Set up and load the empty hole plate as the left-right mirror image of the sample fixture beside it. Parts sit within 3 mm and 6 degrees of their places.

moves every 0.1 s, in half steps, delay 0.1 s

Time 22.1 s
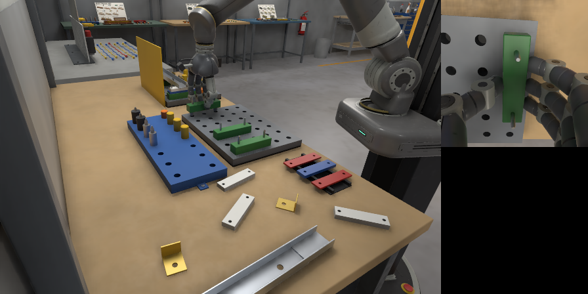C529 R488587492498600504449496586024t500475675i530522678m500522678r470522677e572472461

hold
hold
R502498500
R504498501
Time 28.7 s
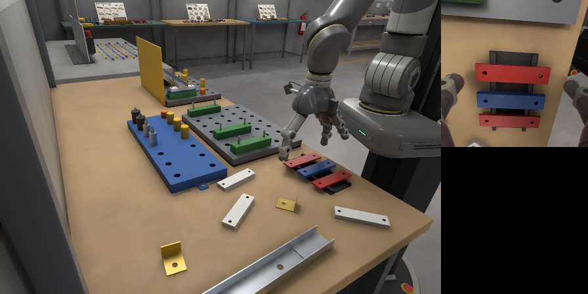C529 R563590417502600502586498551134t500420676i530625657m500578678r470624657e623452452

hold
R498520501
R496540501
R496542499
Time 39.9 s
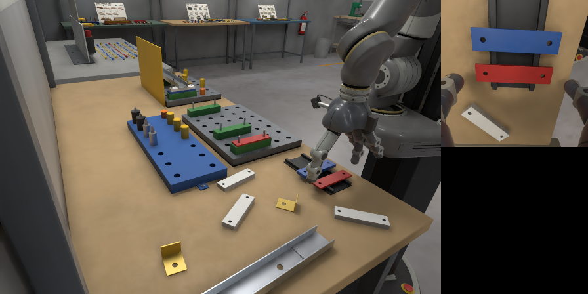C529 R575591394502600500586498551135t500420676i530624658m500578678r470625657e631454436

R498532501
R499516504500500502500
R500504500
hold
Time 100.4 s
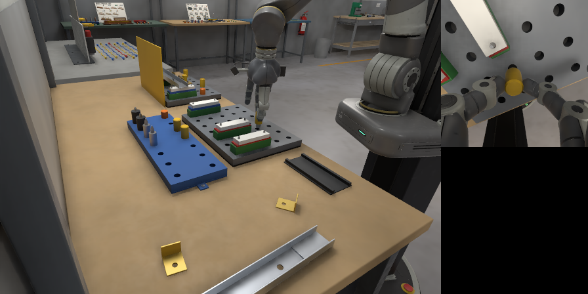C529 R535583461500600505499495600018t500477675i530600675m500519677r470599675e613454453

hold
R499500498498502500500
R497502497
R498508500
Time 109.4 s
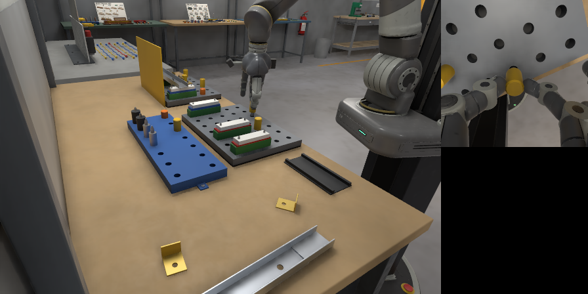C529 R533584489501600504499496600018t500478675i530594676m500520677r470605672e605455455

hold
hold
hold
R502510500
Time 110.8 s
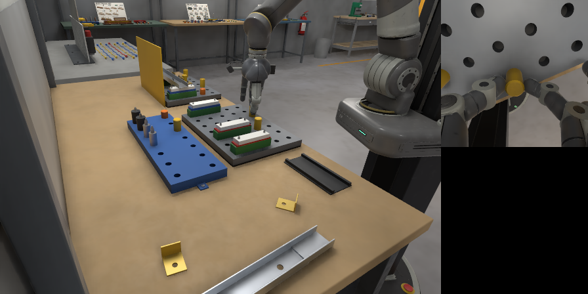C529 R533589489501600503499497600022t500476675i530594676m500522677r470605672e602456455

Rt500492500i500514493m500507500r500509494
Ri500517491r500514489
Ri500521488r500511492
Ri500514491m500502501r500509493
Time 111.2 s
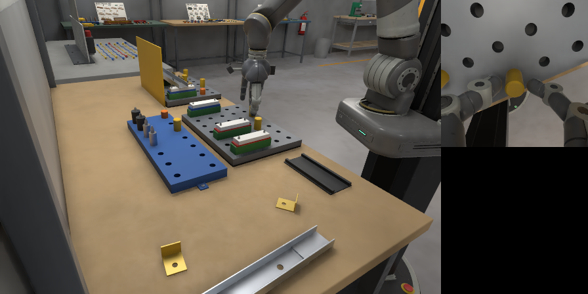C529 R533589489501600503499497600035t500470675i530605671m500528677r470612668e601456455

R499494498i500512491r500508493
R493470494i500508493
R482448489500498500500i500506495r500504496
R451454473500490500500r500503497
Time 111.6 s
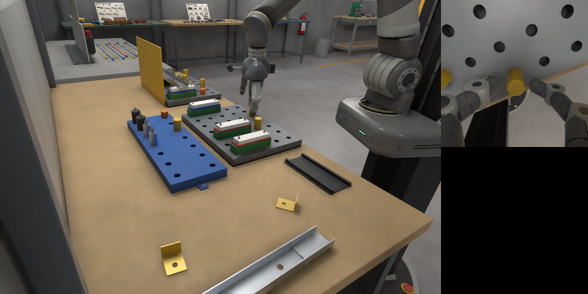C529 R533586488501600503499497600039t500468675i530621660m500530678r470620661e603456455

R422472456500482500500
R408492448500478498500
R407502450500478500500r500503497
R409508452500478502500
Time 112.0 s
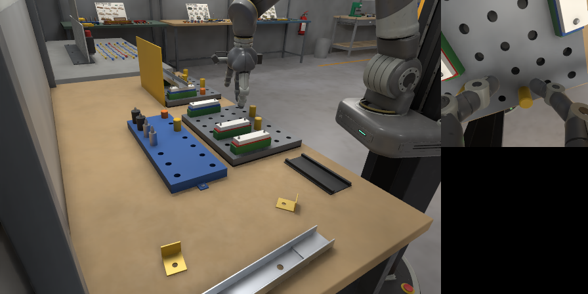C529 R520579481500600503490497599039t500468675i530624657m500530678r470619662e597458452

R409512452500478502500r500503497
R409512451500480502500r500503497
R409510451500480502500
R409510452500478502500
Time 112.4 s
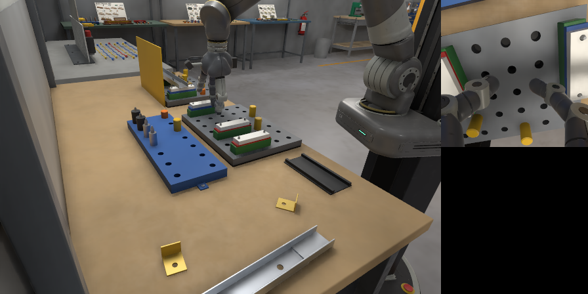C529 R497581469500600504471497596039t500468675i530624657m500530678r470617664e582466447

R411512453500478502500
R415514452500480502500r500506495
R422516456499482504500
R443522471499486504500
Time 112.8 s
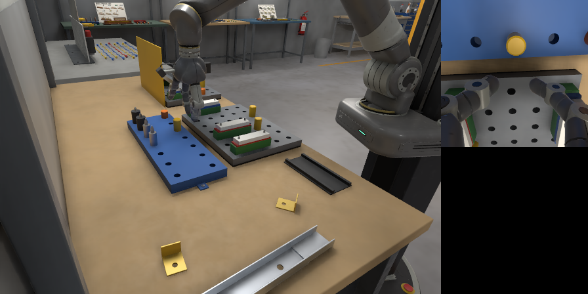C529 R477584458500600504456497590039t500468675i530624657m500530678r470616664e568476443

R467526485500492502500r500505496
R486518497r500505496
Rr500505496
Rr500504496
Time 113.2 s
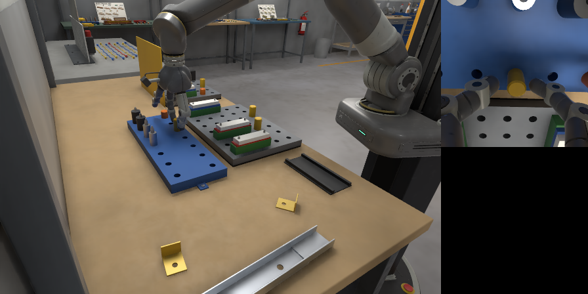C529 R469589453499600503449496586039t500468675i530624657m500530678r470621661e561483442

hold
Rt500503501m500495500r500502498
Rt500511501m500488500
Rt500511500
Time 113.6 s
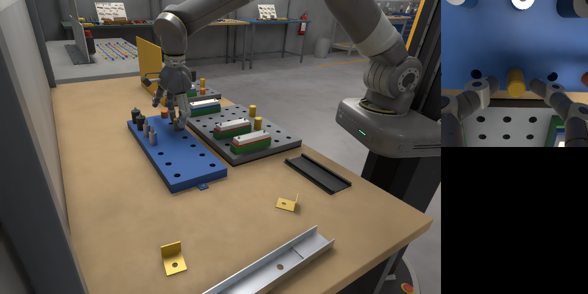C529 R469589454498600503450496586038t500468676i530624657m500529678r470621660e561483442

Rt500503499m500495499r500503497
Rt500505498i500495504m500491496r500500499
Rt500510496i500493506m500482492r500497503
Rt500514494i500492506m500479490r500494505
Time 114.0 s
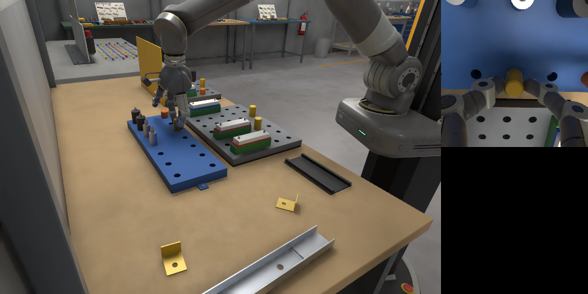C529 R469589454498600503450496586022t500475676i530623658m500520678r470620661e561483442

Ri500492506m500480492r500494505
R500494500t500515494i500492506m500478491r500493505
R502466499t500515495i500492505r500494504
R509434498i500492505r500495503
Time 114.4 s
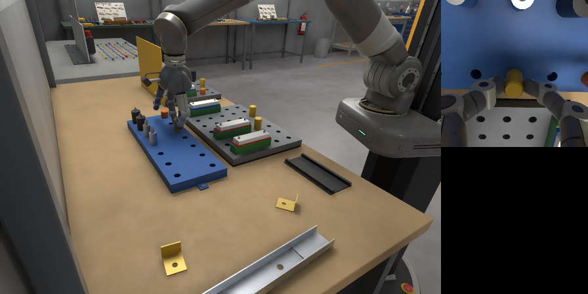C529 R469589454498600503450496586019t500477675i530615665m500519677r470614666e561483442

R534424496500502500500i500492505r500495503
R561432495500504500500i500492505r500494503
R584452494500506500500i500492505r500494503
R598472494500508498500i500492504r500494503
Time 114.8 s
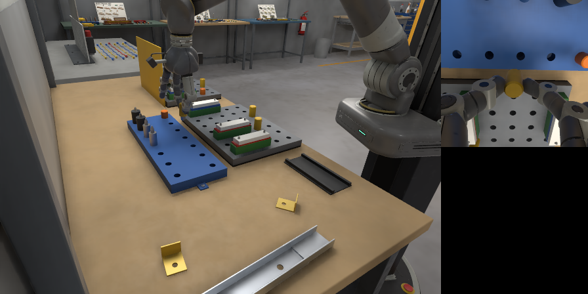C529 R476574453497600503451496587019t500477675i530604672m500519677r470606671e571474442

R603486493500510498500i500495502r500494503
R603494491500510498500
R603500491500508498500i500498501r500495502
R603504493500508498500
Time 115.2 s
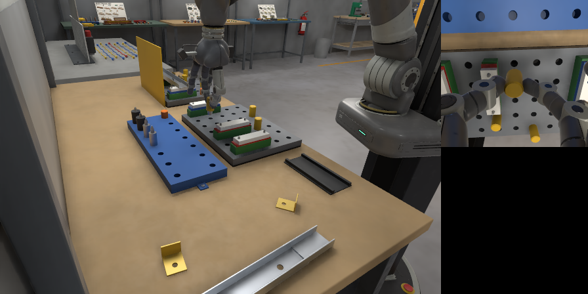C529 R498569451497600503457496590019t500477675i530596676m500519677r470598675e591461444

R605506491500510498500
R606506489501510496500
R606506489501508496500
R606506489500508498500
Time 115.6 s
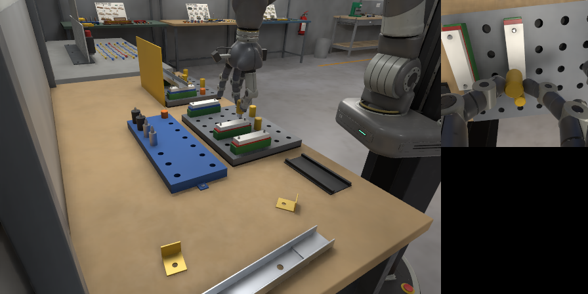C529 R522570449497600504464496593019t500477675i530595676m500519677r470595676e610454450

R607506492500508498500
R605508493500508498500
R598522494500508498500
R588538493500508498500
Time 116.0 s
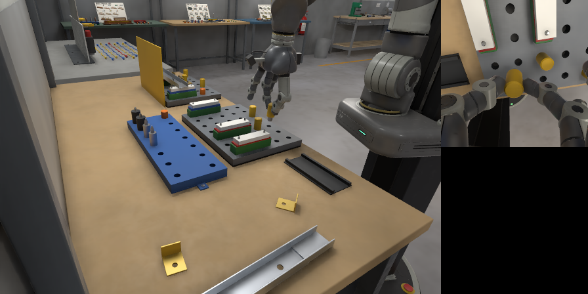C529 R542572447497600504469495595019t500477675i530595676m500519677r470595676e630452460

R555550495500506498500
R525554500
R506536501
R502510500
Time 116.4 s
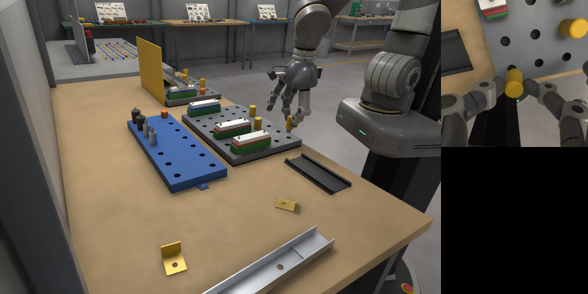C529 R558583446498600505474495596019t500477675i530595677m500519677r470595676e635452462

hold
hold
R496500499496500493500
R494502499493500488500
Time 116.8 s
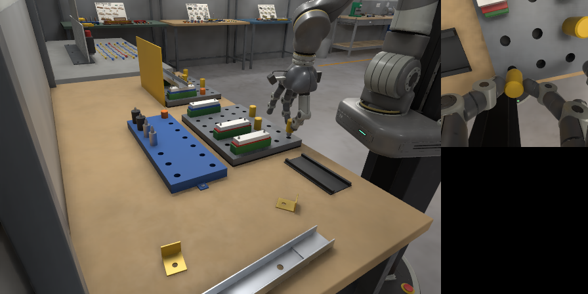C529 R559584446498600504474495596019t500477675i530595677m500519677r470595676e634452462

R494506499494500492500
R498508500
R502508500
R500508500
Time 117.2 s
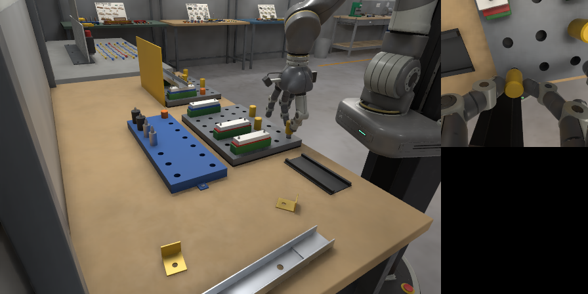C529 R558585446504600500473501596019t500477675i530595677m500519677r470595676e629452460

hold
hold
hold
R500512500
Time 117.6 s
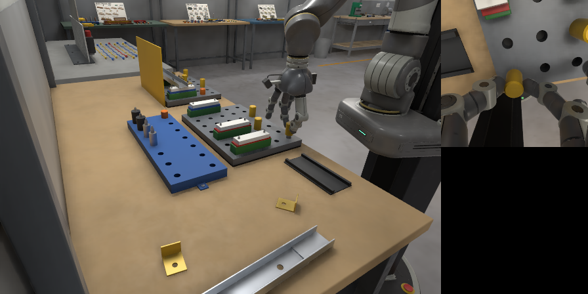C529 R558586446504600500474501596019t500477675i530595677m500519677r470595676e628452459

R500522500
R500516500
hold
hold
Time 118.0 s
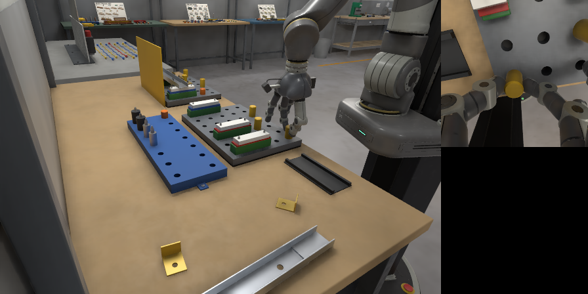C529 R558589446504600500474501596019t500477675i530595677m500519677r470595676e625452458

Rt500507497m500488496
Rt500501500m500499500
Rt500498500m500501500
Rt500497500m500502500
